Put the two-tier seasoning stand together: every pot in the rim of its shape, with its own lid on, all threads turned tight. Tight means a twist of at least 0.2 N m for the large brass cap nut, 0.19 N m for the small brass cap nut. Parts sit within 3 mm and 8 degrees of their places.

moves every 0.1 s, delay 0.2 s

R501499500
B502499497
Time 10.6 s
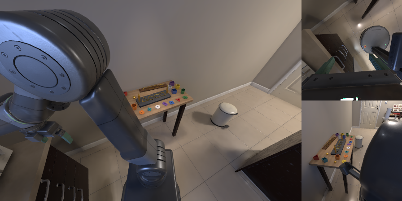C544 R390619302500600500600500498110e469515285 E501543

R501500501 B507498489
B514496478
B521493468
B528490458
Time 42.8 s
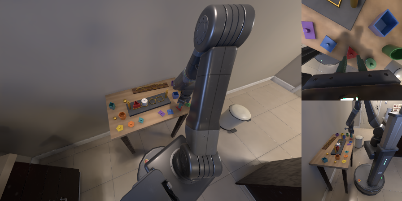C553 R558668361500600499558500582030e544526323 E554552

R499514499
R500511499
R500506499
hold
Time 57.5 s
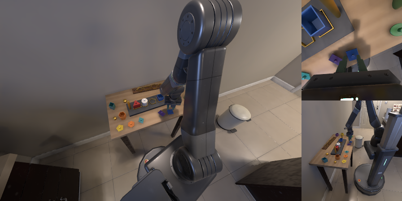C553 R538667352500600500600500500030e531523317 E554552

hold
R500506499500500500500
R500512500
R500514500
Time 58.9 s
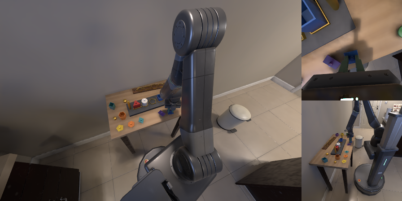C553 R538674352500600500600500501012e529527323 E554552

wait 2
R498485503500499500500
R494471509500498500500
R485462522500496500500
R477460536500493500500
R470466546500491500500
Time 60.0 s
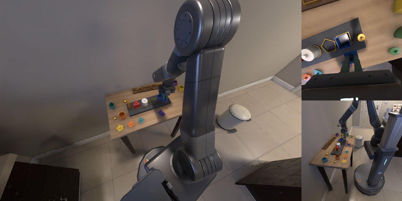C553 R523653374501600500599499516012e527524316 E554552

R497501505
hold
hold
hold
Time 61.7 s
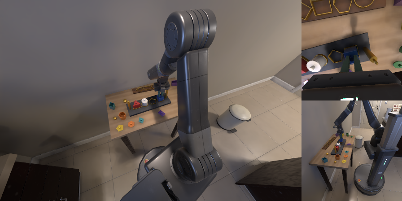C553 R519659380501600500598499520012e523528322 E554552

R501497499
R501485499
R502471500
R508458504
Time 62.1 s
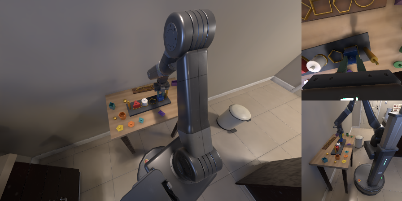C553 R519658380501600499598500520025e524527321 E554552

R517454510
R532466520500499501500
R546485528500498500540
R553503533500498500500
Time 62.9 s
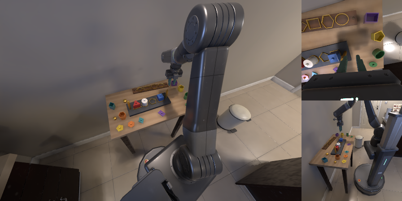C553 R545643397499600499597501523048e540529327 E554552

R545534527
R536533521500499500500
R525527515
R513515507
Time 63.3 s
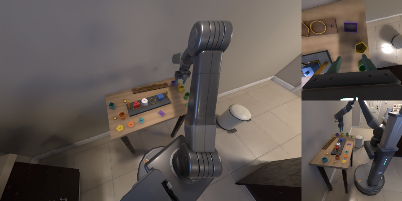C553 R565657410500600499597500525065e548542341 E554552

hold
hold
R499499499
hold
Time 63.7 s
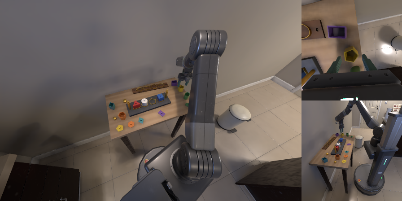C553 R570662413500600499597501526065e550545344 E554552

hold
R500505499
R499511499
R499515499
R500515499
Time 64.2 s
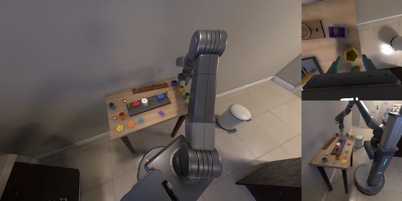C553 R569664413500600499597500526065e550546345 E554552

R500512499501500500500
R500508499
hold
hold
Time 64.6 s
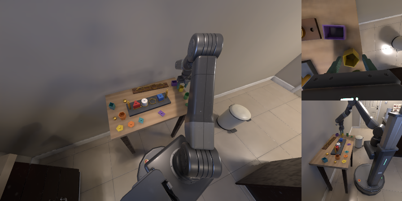C553 R569670413500600500597500526065e550549347 E554552

R500499499500500500474
hold
hold
hold
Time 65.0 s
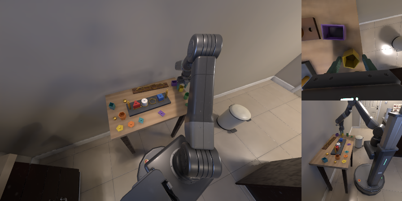C553 R569671413500600500597500526064e550549348 E554552

hold
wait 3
R500483499
R499467498
R494450495500502500500
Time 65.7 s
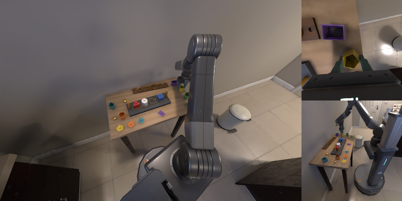C553 R569669413500600500597500526049e550548346 E554552

R487442491500505500500
R474444484500509500500
R462454477500513500500
R454465472500516500500
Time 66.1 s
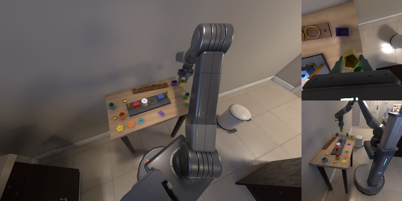C553 R564647410500600500598500518049e547535335 E554552

R450474469499518500500
R447484467499519500500
R446492467500519500500
R446500467500519501500
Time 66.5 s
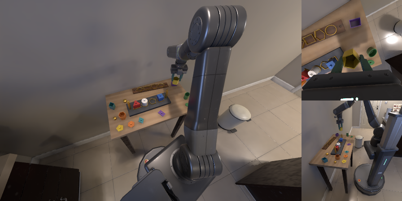C553 R543635397501600500600499493049e538525321 E554552

R446506467500519501500
R447515468500519501500
R449523469500518501500
R456535473499516501500
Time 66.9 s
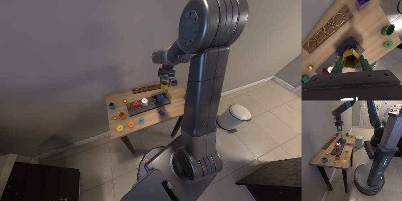C553 R520638384500600500594500465049e528521312 E554552

R464543478500513500500
R477544486500508500500
R489537492500504501500
R497521497
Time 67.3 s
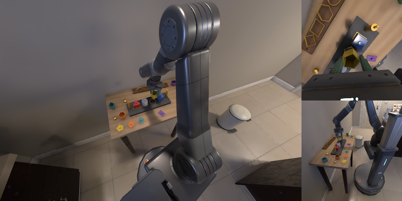C553 R504654375501600500585499448049e518526315 E554552

R500507498
hold
hold
hold
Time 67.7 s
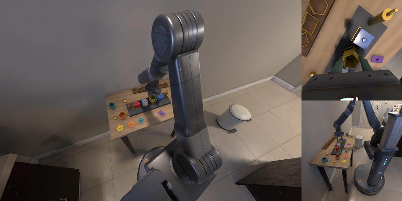C553 R503660373500600500585500447049e516528318 E554552

hold
R501499500
R501499501
hold
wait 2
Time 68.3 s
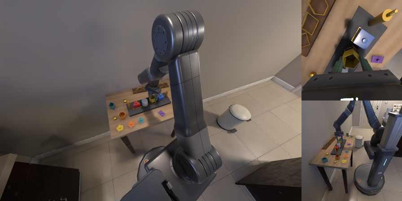C553 R503660374500600500585500447049e516528318 E554552

R501504499
R501508499
R501509499
R501507500
R501507499
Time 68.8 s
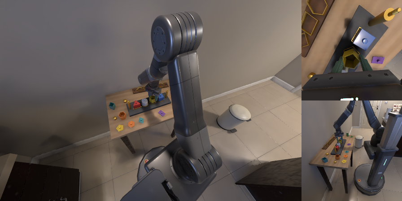C553 R503662374500600500585500447049e515530320 E554552

R501506499
R500504499
R500501500
hold
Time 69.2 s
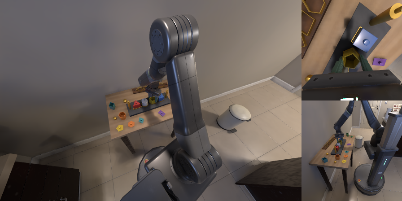C553 R504665374500600500585500447049e514531321 E554552

hold
R500501500500500500511
hold
hold
hold
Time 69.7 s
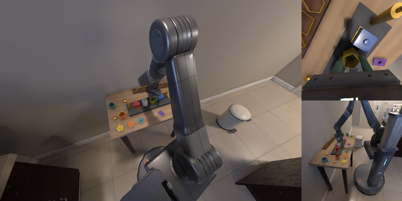C553 R503665374500600500585500447054e514531322 E554552

R500491498
R498478496500498500500
R489468488500493500500
R476465476500486500500
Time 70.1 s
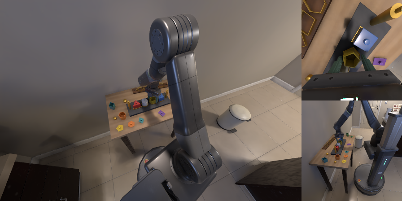C553 R503662373500600500585500448060e515529319 E554552

R466471466500480500470
R460484461500476500500
R457496459500475501500
R457504458499474501500
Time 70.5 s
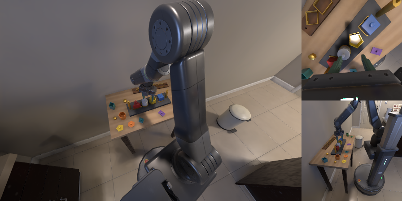C553 R490650361500600500596500473060e513521305 E554552

R457508458499474500500
R458512459500475500500
R458515459500475501500
R458518459499475501500
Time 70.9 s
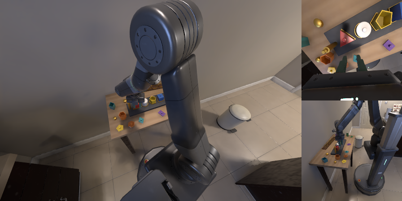C553 R471653343501600500599499510030e504522296 E554552

R458520460499475501500
R459522461500476500500
R464521465500479501500
R472519472499483501500
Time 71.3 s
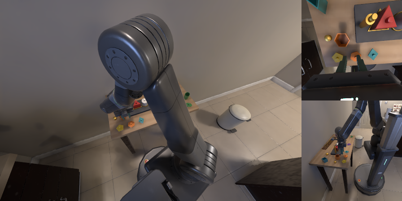C553 R453662326501600500589499545030e491527289 E554552

R483514483499489501500
R493507493500495501500
hold
hold
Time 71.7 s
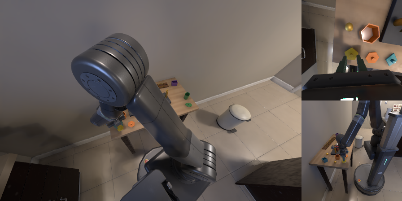C553 R445668318500600500580500560030e484531286 E554552

R501506500
R501513500
R501514501
R502511500
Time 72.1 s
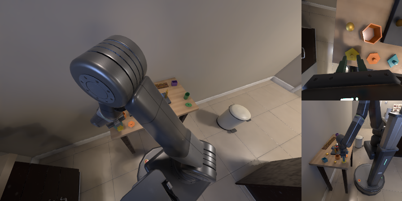C553 R445670318500600500580500560030e482532287 E554552

R502506500
hold
R501499500
R501499500500500500470
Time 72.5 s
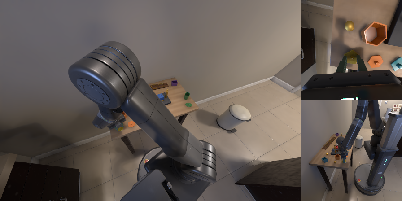C553 R445674318500600500580500560030e480534288 E554552

hold
hold
hold
hold
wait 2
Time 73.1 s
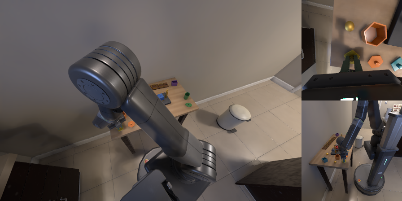C553 R445674318500600500580500560012e480534288 E554552

hold
R505489503
R510477508500501500500
R521469519
R531467529500501500500
R538470535500502500500
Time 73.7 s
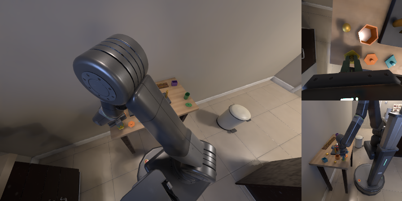C553 R449666322500600500580500560012e487529289 E554552

R540474537
R541477538500502499500
R542480539500502499500
R544484540
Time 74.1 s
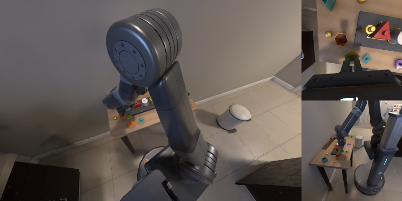C553 R465654338500600499582501557012e501522294 E554552

R545487541501502500500
R545491542
R544496542501502499500
R544503541500502499500
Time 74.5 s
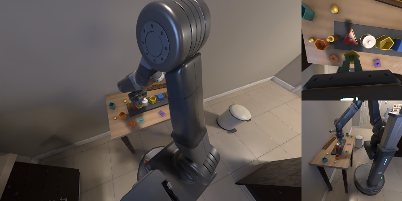C553 R483648355499600500583501555012e512520301 E554552

R542509539500502499500
R534514532
R524515523501501500500
R513510511
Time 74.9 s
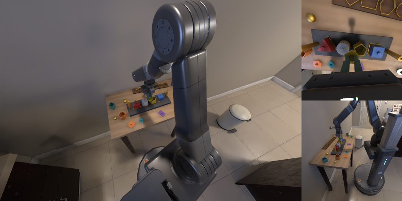C553 R500652371500600499585501553012e517524312 E554552

R505503503
hold
hold
hold
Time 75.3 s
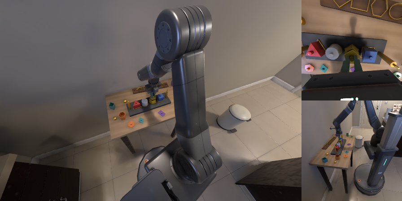C553 R503654374500600500585500553012e517525315 E554552

R500504500
R500508500500499500500
R500508500
R500506499
R501505499
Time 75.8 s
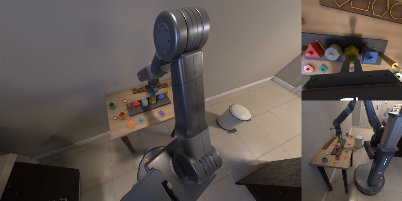C553 R503657374500600500585500553012e516527317 E554552

R501505499
hold
hold
R501501499500500500513
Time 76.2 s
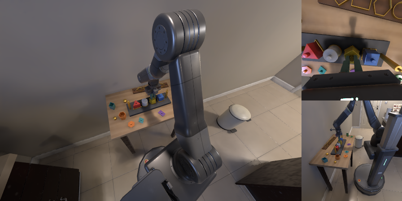C553 R503659374500600500585500553012e516528318 E554552

hold
hold
hold
R500498500
R500489504500497500500
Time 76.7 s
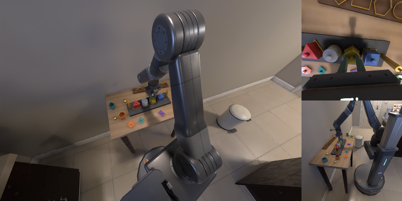C553 R503659374500600500585500553025e516528318 E554552

R500481510500491500500
R499483523500480500500
R497493535500470500540
R496505543500465500540
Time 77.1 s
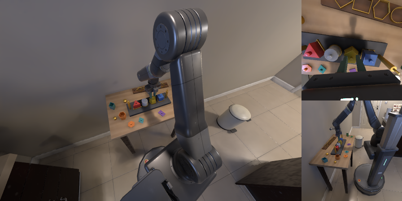C553 R503654378500600500579500561025e517527318 E554552

R497512544500463500540
R497517543500463500540
R497520543501464500539
R497522542501464501500
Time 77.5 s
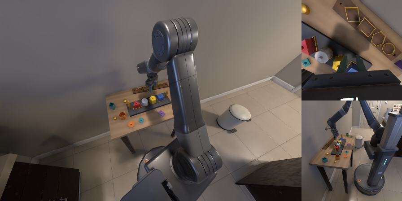C553 R501657396500600499538501593048e515537330 E554552

R497522540500465501500
R498519534500471500500
R498514525501479500500
R499506513501489500500
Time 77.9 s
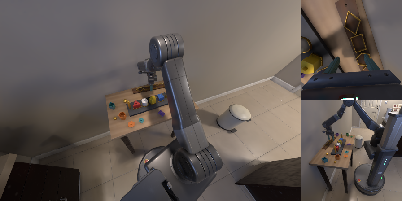C553 R499666413500600499487501599076e512552343 E554552

R500501503501496500500
hold
hold
hold
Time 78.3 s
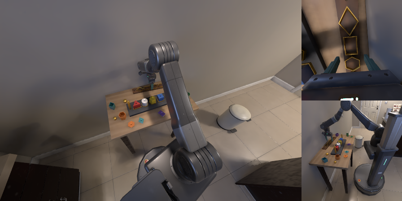C553 R499669418500600500472500596076e512555345 E554552

hold
hold
R500499499
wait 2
R500505499
R500510499
R500514500
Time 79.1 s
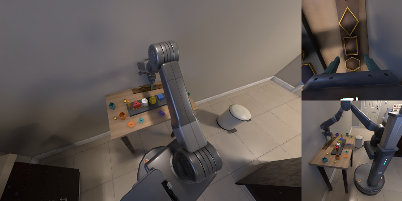C553 R498670418500600500473500596076e512555345 E554552

R500514500
R501511499
R501506499
R500502499
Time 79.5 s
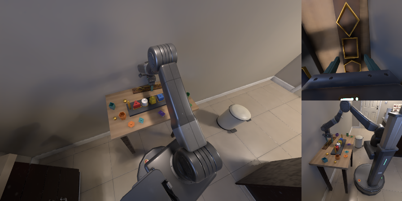C553 R498675418500600500473500596076e511559347 E554552

R500501499
R500500499500500500474
hold
hold
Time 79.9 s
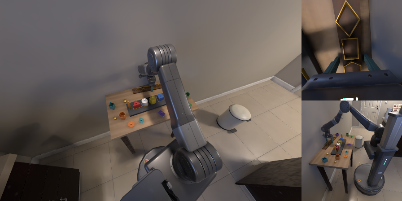C553 R498676418500600500473500596076e511559347 E554552

hold
hold
hold
hold
hold
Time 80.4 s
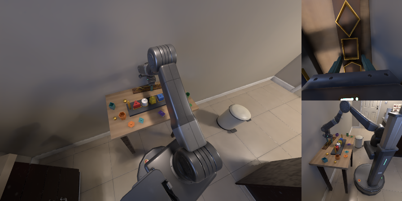C553 R498676418500600500473500596060e511559347 E554552

R501484498
R501468495
R502453484500502500500
R503446472500504500500
R503445463500509500500
R503451459499515500500
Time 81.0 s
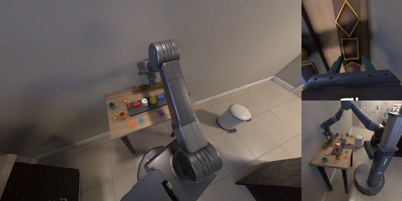C553 R499662414500600500475500597060e514546338 E554552

R502459460499522500500
R501464462499527500500
R501470467499531500500
R501476471499533500500
